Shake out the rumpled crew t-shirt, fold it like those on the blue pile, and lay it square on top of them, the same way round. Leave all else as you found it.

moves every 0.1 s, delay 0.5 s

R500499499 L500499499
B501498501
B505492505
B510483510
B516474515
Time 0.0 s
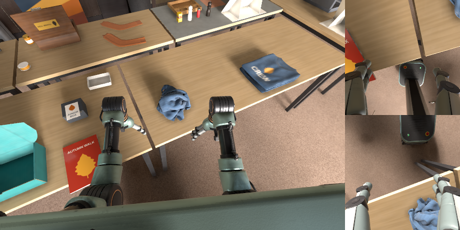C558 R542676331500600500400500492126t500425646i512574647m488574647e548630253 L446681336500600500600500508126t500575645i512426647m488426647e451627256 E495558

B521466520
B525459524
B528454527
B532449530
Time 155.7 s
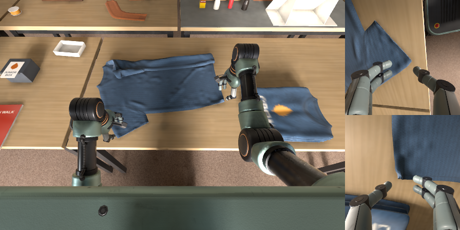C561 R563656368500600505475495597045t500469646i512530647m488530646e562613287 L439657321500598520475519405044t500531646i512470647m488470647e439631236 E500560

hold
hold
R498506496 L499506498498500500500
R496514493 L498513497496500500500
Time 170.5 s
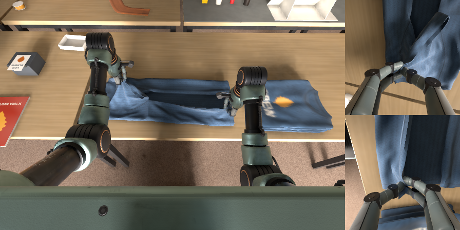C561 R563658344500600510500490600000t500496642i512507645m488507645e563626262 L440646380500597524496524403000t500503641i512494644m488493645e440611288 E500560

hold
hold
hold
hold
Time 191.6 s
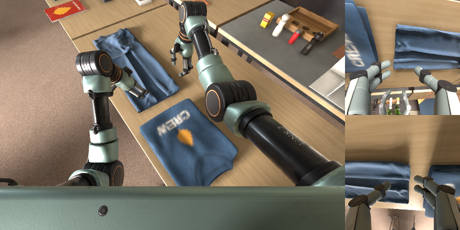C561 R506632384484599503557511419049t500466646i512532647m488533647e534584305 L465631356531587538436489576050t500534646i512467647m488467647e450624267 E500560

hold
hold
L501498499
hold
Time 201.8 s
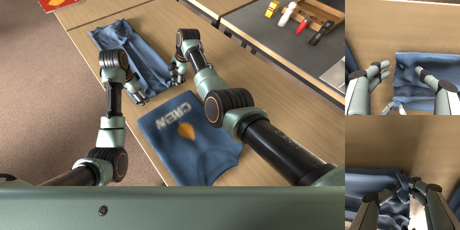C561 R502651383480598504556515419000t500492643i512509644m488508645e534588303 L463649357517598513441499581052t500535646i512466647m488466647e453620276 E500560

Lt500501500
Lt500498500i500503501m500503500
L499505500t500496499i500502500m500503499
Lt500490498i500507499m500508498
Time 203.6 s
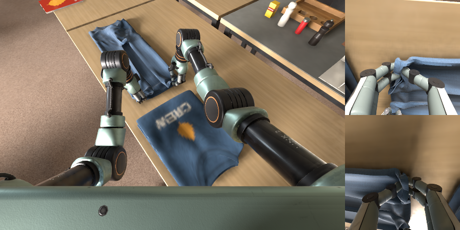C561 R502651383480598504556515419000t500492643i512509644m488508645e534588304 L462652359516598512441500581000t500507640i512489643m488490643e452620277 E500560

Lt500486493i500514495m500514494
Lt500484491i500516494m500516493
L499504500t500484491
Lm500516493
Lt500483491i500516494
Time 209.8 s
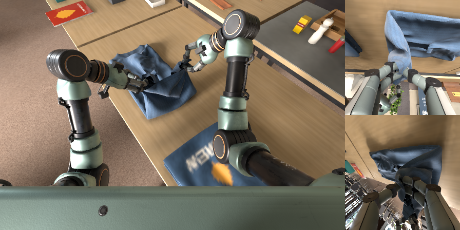C561 R512611368446579531534554423000t500491644i512508645m488508645e543612286 L472611345556572541441500580000t500506643i512492646m488492646e439626265 E500560

B528520500
B519514500
B511508500
hold
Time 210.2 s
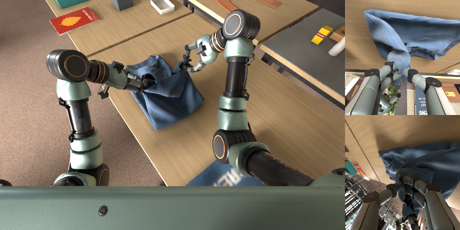C561 R513611368447579531534554423000t500491644i512508645m488508645e543612285 L472611344556572541441500580000t500506643i512492646m488492646e439626264 E500560

hold
hold
hold
hold
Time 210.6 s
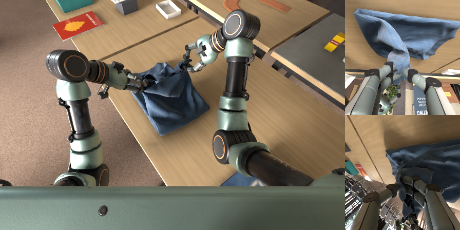C561 R513611367447579531535553423000t500491644i512508645m488508645e543612285 L472611344556572541441500580000t500506643i512492646m488492646e439626264 E500560

hold
hold
hold
R500501504499499496500 L498501500500500501500
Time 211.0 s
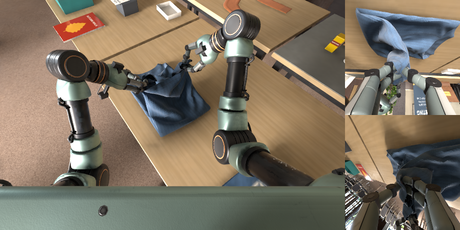C561 R512610368446578531534554423000t500491644i512508645m488508645e542612286 L472611344556572541441500580000t500506643i512492646m488492646e438626265 E500560

R500504509497499493500 L495504502500499503500
R499505512496499491500 L493506503499499503500
R500505511496499491500 L493506502499499503500
R500504511496499491500 L493505502500499503500
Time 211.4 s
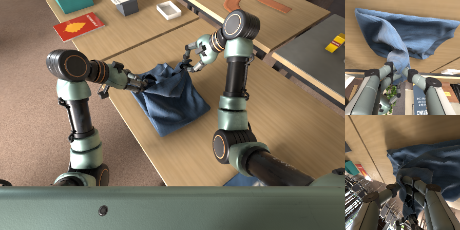C561 R513611368446579531534554423000t500491644i512508645m488508645e543612286 L472611345556572541441500580000t500506643i512492646m488492646e439626265 E500560

R500504510496498491500m500492497 L494504501500499503500
R500504511497498491500 L494505501499499503500
R500505511497499492500 L494505502499499503500
R500505511497499492500i500493497 L494505503500499503500
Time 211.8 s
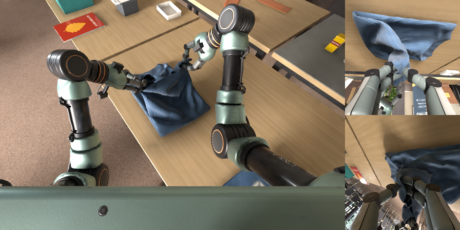C561 R513612372453584527540548422000t500491644i512508645m488508645e541608290 L470613346553574541440499580000t500506643i512492646m488492646e438626265 E500560

R500504511496499491500t500510495 L494505502500499504500
R500504511496499491500 L493505501499499504500
R500505511497499491500 L493504502499499503500
R500505511497499491500t500508496 L494504502500499503500
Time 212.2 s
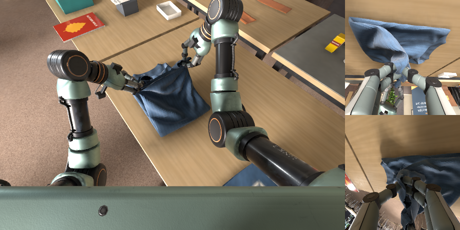C561 R513615376464591521548537420000t500491644i512508645m488508645e539601295 L467615347549577541439497579000t500506643i512492646m488492646e437626265 E500560

R500504512497499491500 L494505502500499503500
R500504511497498491500t500510496i500495498m500492497 L494505502499499503500
R500504510497498492500t500508496i500496498 L494505502499499503500
R500502506498499495500
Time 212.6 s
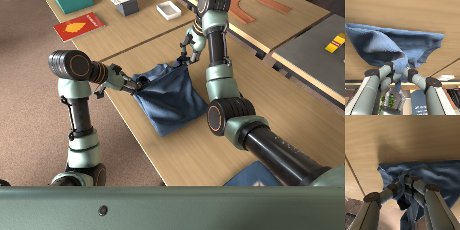C561 R513618382475596514553526419000t500493644i512506644m488507645e537593301 L464618348545579541438494578000t500506643i512492646m488492646e436625265 E500560

R501500501t500511495i500493498m500490496 L499500499
Rt500510495i500494498m500491496
Rt500508496i500495498m500492497
Rt500509496
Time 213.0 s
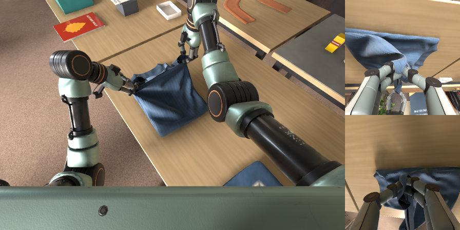C561 R513620387488599509557514419000t500494644i512506644m488507645e536583306 L462621349541581541437493577000t500506643i512492646m488492646e436625266 E500560

hold
hold
R502499498m500491497
hold
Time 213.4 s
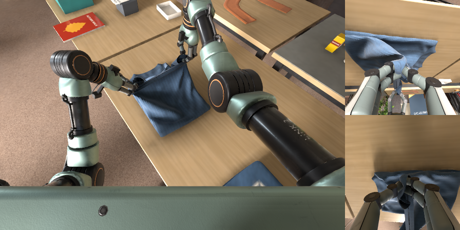C561 R513621388492599507559510420000t500494644i512505645m488507646e536578308 L461621350540582541437492577000t500506643i512492646m488492646e435625266 E500560

hold
hold
hold
Ri500494498 B507505500
B518513500
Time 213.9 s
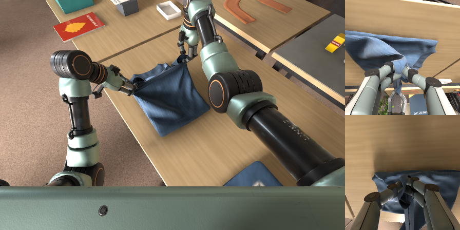C561 R513621388492599507558510420000t500494644i512505645m488507646e536578308 L461622350540582541437492577000t500506643i512492646m488492646e435625266 E500560

B526520500
B526520501
Rt500510495m500491496 B517513501
hold
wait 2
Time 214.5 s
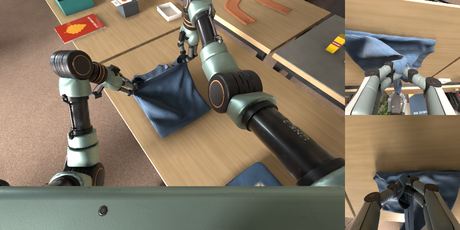C560 R513621389492599507558511420000t500494644i512505645m488507646e534578310 L460621351539582541437491577000t500506643i512492646m488492646e434626268 E500560

hold
R498502503
hold
hold
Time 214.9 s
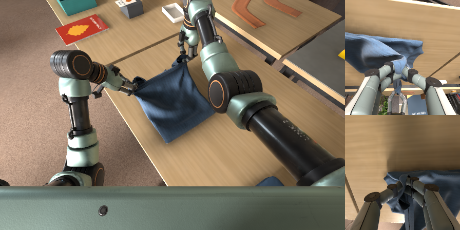C561 R514622387493600506559509419000t500493644i512505645m488507646e538579305 L461622348540582540437493577000t500506643i512492646m488492646e437625263 E500560

hold
hold
hold
R500500499 L500500500
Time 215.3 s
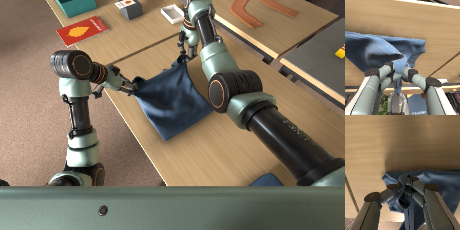C561 R513621389492599507559510420000t500494644i512505645m488507646e535578309 L460621350540582541437492577000t500506643i512492646m488492646e435625266 E500560

R499505501502500501500 L499505503498500502500
R497511503504500501500 L498510505496501503500
R496514504504500501500 L497513506495501504500
R496513504504500501500 L496514506495501504500
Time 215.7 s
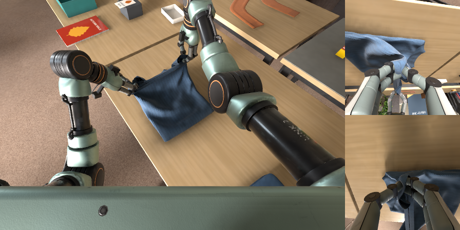C561 R513621388492599507558510420000t500494644i512505645m488507646e536578308 L461621350540582541437492577000t500506643i512492646m488492646e435625266 E500560

R496514503505500501500 L497513506495501504500
R496514503505500501500 L497513506495501504500
R496514504505500501500 L498514506495501504500
R496514504505500502500 L497514507495501504500
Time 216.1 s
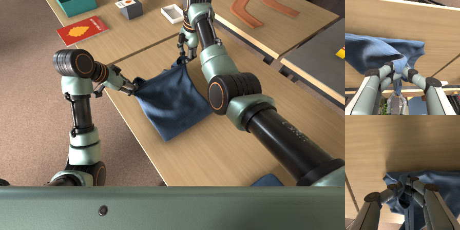C561 R513624389491599509558513420000t500493644i512505645m488507646e536580307 L460624351538584538437493578000t500506643i512492646m488492646e436625267 E500560

R495514504505500502500 L497513507495501504500
R495513504505500501500 L497513506495501504500
R496513504505500501500 L497513506495501504500
R496514504504500501500 L497514506495501504500
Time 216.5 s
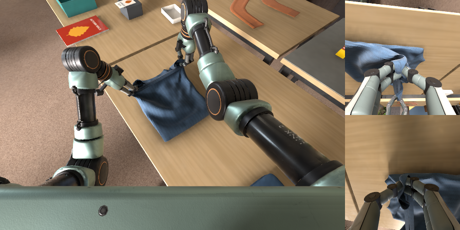C561 R511630392490598515558518421000t500493644i512505645m488507646e535584305 L459630354534589531439496579000t500506643i512492646m488492646e438624270 E500560

R496514504504500501500 L497513507496501504500
R496512504505500501500 L497512506496501504500
R497508501 L498507504
L499502501499500501500
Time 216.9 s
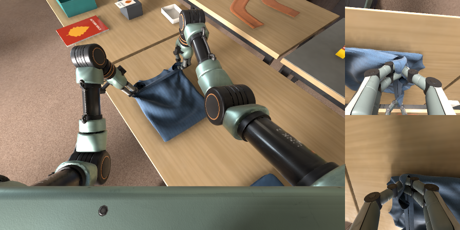C561 R508637394488597522558525422000t500493644i512505645m488507646e534587304 L457637357529593523440498580000t500506643i512492646m488492646e440622274 E500560

hold
R501499498
hold
Rt500509496i500495498m500492497 Lt500493497i500506497m500507497
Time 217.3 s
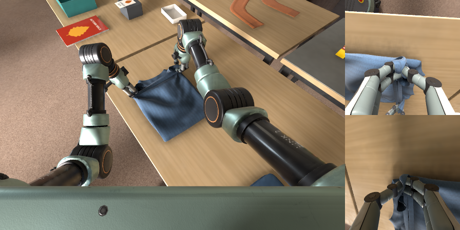C561 R507642396487595527557529423000t500493644i512505645m488507646e534588303 L456642360525595517442501581000t500506643i512492646m488492646e441620278 E500560

R500499500t500504498i500499499m500496498 Lt500498500i500503499m500503499
R500498500t500494500i500507501m500505500 L500498500t500507502i500496500m500496500
Rt500491501i500509501m500507500 L499498500t500509502i500494501m500493501
R500497499t500490502i500511502m500509501 L499498500t500513502i500491501m500490501
R500497500t500491501i500509501m500509501 L500498500t500509501i500491501
